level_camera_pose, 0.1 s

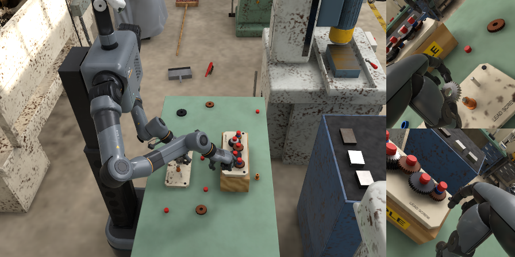R 69 1195 970, 0 100 0, 100 0 3, 43, tips 17 6 120, 27 87 121, 6 44 75, -13 40 67. L -127 1285 1090, 0 100 0, -96 0 29, 21, tips 16 -21 107, 26 -72 109, 6 -45 63, -13 -42 57. Base. Camera 1358, -4 70 71, 100 5 0
R517799492500600500600500503043t500500500i500500500m500500500r500500500 L468821522500600500404500529021t500500500i500500500m500500500r500500500 B500500500

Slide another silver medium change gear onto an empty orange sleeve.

L467823522501600501404500529005t502488497i499512496
